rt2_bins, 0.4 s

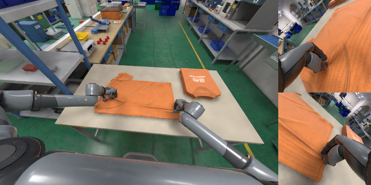R 476 -241 32, 0 0 -100, 100 0 0, 0, tips 17 41 122, 24 55 125, 6 58 124, -13 51 121. L 534 247 38, 0 0 -100, -87 50 0, 0, tips 16 -41 122, 24 -56 125, 6 -55 125, -13 -53 119. Base. Head 5 52. Camera 125 7 658, 61 5 -79, 9 -100 0

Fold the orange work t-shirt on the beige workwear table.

0 126 128 127 128 128 128 214 126 99 137 130 153 134 128 146 132 127 144 129 129 127 127 128 128 128 221 126 158 137 131 104 134 128 111 131 127 115 129 128 128 128 128 128
